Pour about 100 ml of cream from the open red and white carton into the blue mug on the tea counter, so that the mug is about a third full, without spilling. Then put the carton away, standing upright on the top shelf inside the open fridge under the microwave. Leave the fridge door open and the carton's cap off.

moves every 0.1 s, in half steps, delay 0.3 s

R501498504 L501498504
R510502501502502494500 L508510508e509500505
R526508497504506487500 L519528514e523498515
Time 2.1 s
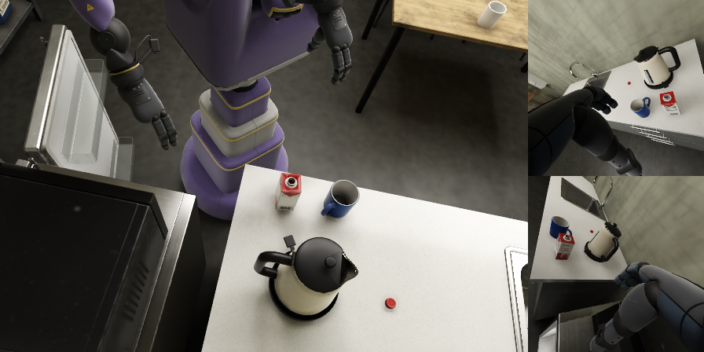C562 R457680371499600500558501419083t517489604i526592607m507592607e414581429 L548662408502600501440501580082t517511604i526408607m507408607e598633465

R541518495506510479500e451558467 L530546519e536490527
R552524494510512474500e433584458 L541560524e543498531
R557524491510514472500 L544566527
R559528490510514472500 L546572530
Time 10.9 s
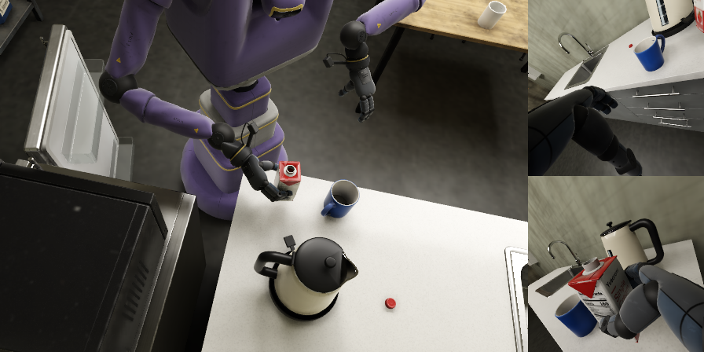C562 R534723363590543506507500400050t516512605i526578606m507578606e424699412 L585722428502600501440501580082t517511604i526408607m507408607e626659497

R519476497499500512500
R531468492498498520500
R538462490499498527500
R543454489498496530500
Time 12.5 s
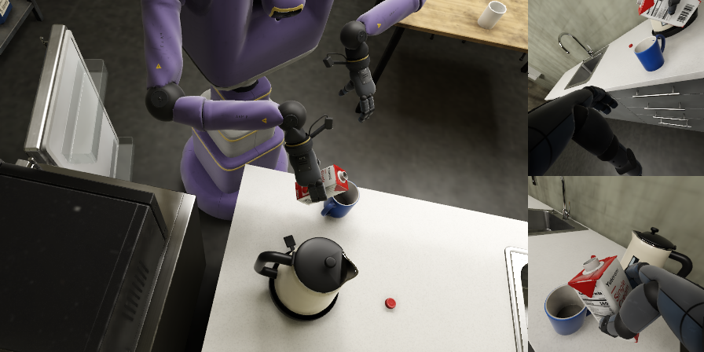C562 R554716358535594504510501401050t517512605i526578606m507578606e459682390 L585722428502600501440501580082t517511604i526408607m507408607e626659497

R504510501498500516500t504525495
hold
R499498502499500502500
Rt501527494i500479497m500488499
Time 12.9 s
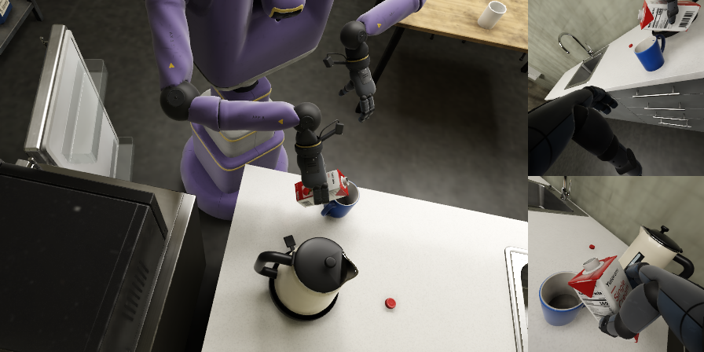C562 R556720358518598503510501401050t517512605i526578606m507578606e467680389 L585722428502600501440501580082t517511604i526408607m507408607e626660497

R499494504
hold
hold
hold
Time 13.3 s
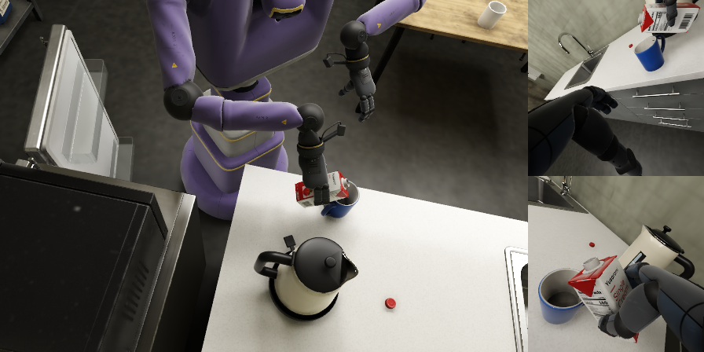C562 R556721358516599503510501401050t518512606i526578606m507578606e469680390 L585722428502600501440501580082t517511604i526408607m507408607e626660497

hold
hold
hold
hold
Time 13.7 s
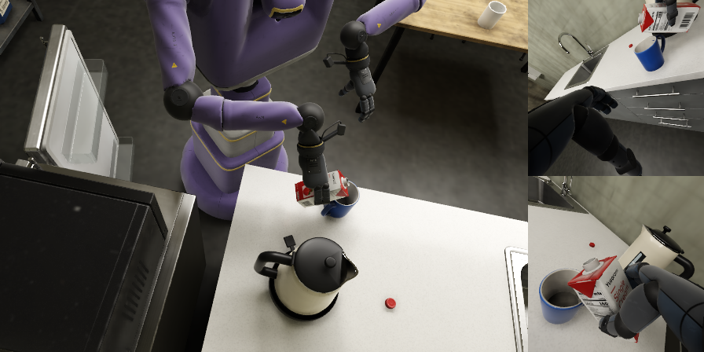C562 R556721358516599503510501401050t517512606i526577606m507577606e469680390 L585722428502600501440501580082t517511604i526408607m507408607e626660497

hold
hold
R499500504498500514500
R501502504499500527500
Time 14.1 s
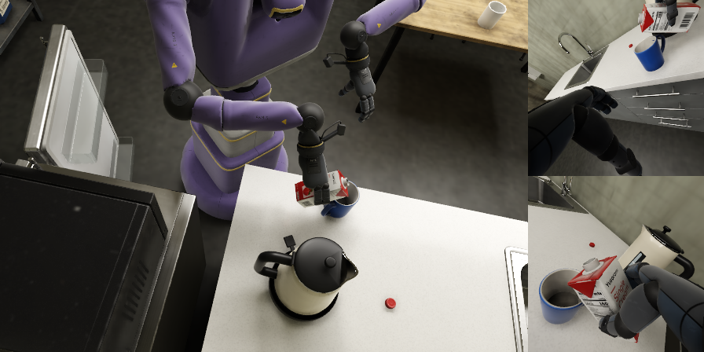C562 R556721358516599503510501401050t517512606i526577606m507577606e469680390 L585722428502600501440501580082t517511604i526408607m507408607e626660497

R503498505497500532500
R501494504497500532500
R496490505497500532500
R495488503497498532500
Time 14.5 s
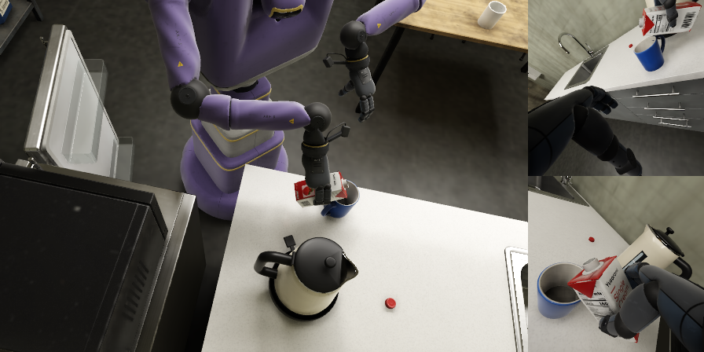C562 R555722359503600502510502400050t517512606i526577606m507577606e473678390 L585722428502600501440501580082t517511604i526408607m507408607e626660497

R491488502497498532500
R489486501498500530500
R491488502497500524500
R495490503498500516500
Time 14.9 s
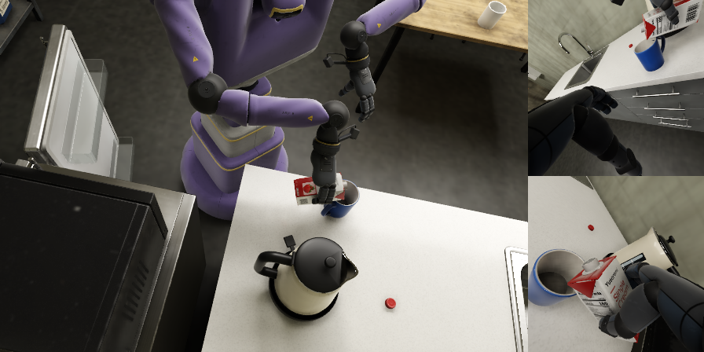C562 R554721359479598499510502401050t517512606i526577606m507577606e483674392 L585722428502600501440501580082t517511604i526408607m507408607e626660497

R497492503499500510500
hold
R498496501499500502500
R498496501499500502500
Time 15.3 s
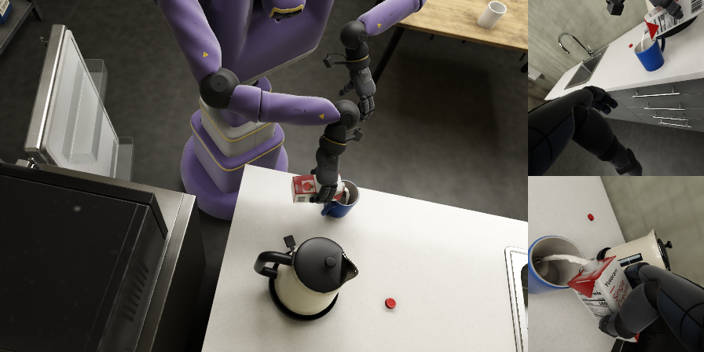C562 R552719359462593498510502400050t517512606i526577606m507577606e490671394 L585722428502600501440501580082t517511604i526408607m507408607e626660497

R497494503499500502500
R497494503499500502500
R498496501499500502500
R499496502499500502500
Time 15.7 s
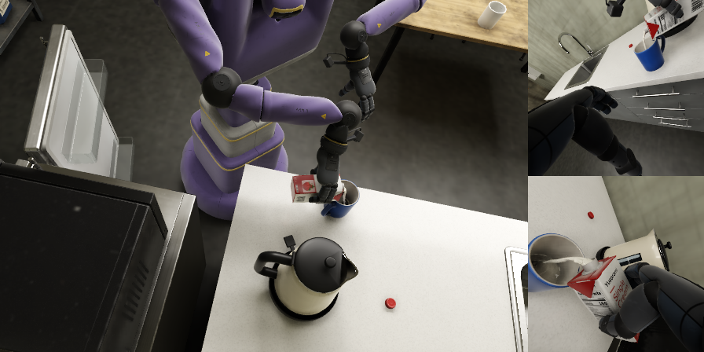C562 R552719359461592498510502400050t517512606i526577606m507577606e490671394 L585722428502600501440501580082t517511604i526408607m507408607e626660497

R499494502499500502500
R498494501499500504500
hold
R499496502499500502500
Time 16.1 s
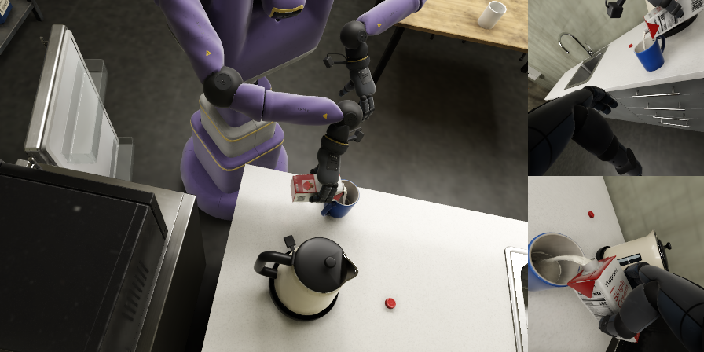C562 R552719359459591498510502400050t517512606i526577606m507577606e491671394 L585722428502600501440501580082t517511604i526408607m507408607e626660497

R499494502499500502500
R499494504499500502500
R497494503499500502500
R498496501499500502500
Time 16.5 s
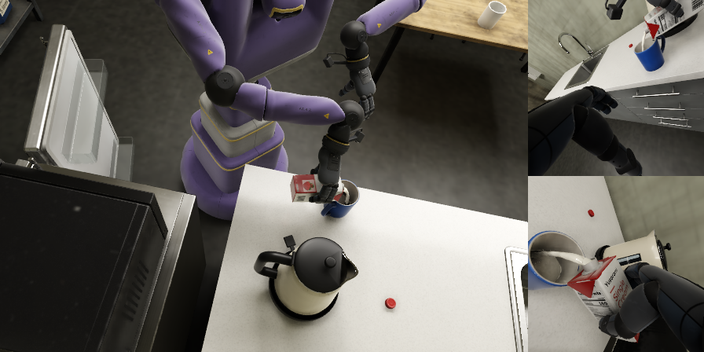C562 R552719359457590497509502400050t517512606i526577606m507577606e492670395 L585722428502600501440501580082t517511604i526408607m507408607e626660497

R500494500499500502500
R499494502499500502500
R499494502499500502500
R498496501500500500500
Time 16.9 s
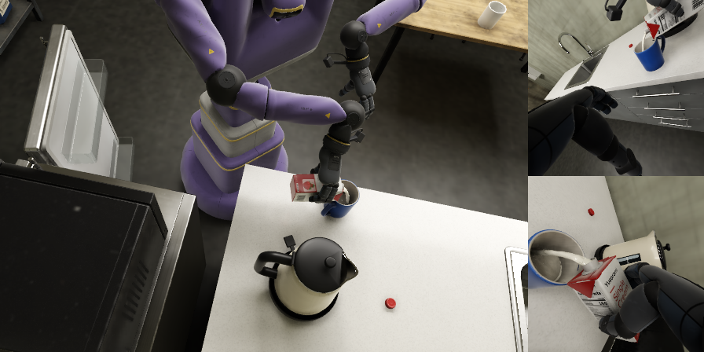C562 R552719359456590497509502400050t517512606i526577606m507577606e493670395 L585722428502600501440501580082t517511604i526408607m507408607e626660497

R498498501502500486500e484500491
R498502501502500471500
R501504502502500463500
R505508504504500464500
